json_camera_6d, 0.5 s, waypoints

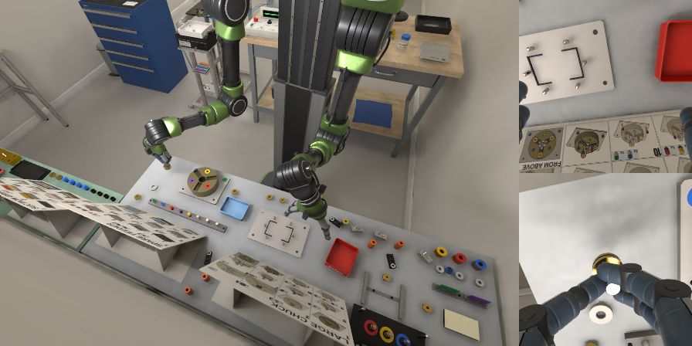R -436 -51 1128, 4 57 82, 89 36 -29, 0, tips 0 -8 143, 12 2 144, -12 13 146. L 158 165 811, 5 58 81, 79 48 -39, 126, tips 0 75 145, 12 -74 147, -12 -74 147. Base. Camera 1808, -4 -58 -81
{"right": {"position": [-0.436, -0.051, 1.128], "rotation": [0.460, -0.736, 0.496, 0.887, 0.357, -0.293], "gripper": 0.000, "thumb": [0.000, -0.008, 0.143], "index": [0.012, 0.002, 0.144], "middle": [-0.012, 0.013, 0.146]}, "left": {"position": [0.158, 0.165, 0.811], "rotation": [0.616, -0.657, 0.434, 0.786, 0.482, -0.387], "gripper": 0.126, "thumb": [0.000, 0.075, 0.145], "index": [0.012, -0.074, 0.147], "middle": [-0.012, -0.074, 0.147]}, "base": [0.000, 0.000, 0.000]}

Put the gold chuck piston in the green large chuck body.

{"right": {"position": [-0.376, -0.044, 1.093], "rotation": [0.357, -0.772, 0.527, 0.933, 0.267, -0.241], "gripper": 0.000, "thumb": [0.000, 0.003, 0.138], "index": [0.012, -0.001, 0.143], "middle": [-0.012, -0.004, 0.139]}, "left": {"position": [0.158, 0.165, 0.811], "rotation": [0.616, -0.657, 0.434, 0.786, 0.482, -0.387], "gripper": 0.126, "thumb": [0.000, 0.075, 0.145], "index": [0.012, -0.075, 0.146], "middle": [-0.012, -0.075, 0.147]}, "base": [0.000, 0.000, 0.000]}
